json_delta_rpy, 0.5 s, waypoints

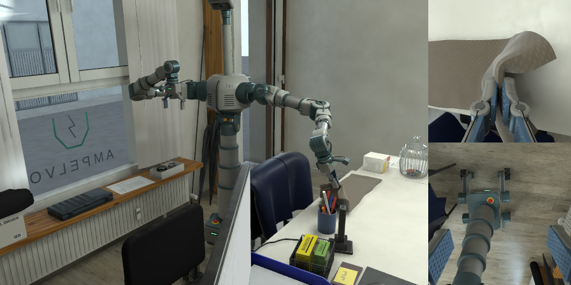R 361 -130 1174, 0 0 -100, 0 -100 0, 96. L 331 715 878, -27 32 -91, 93 -18 -34, 4. Base. Camera 1949 1032 1539, -83 -48 -27, -49 87 -4

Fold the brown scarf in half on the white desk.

{"right": {"position": {"x": -0.3, "y": -0.1, "z": 0.0}}, "left": {"position": {"x": 23.9, "y": -3.8, "z": -57.2}, "rotation": {"roll": -0.2, "pitch": -3.9, "yaw": 1.3}, "grip": 0.00}, "base": {"forward": 0.1, "left": 0.0, "turn_left": 0.0}}
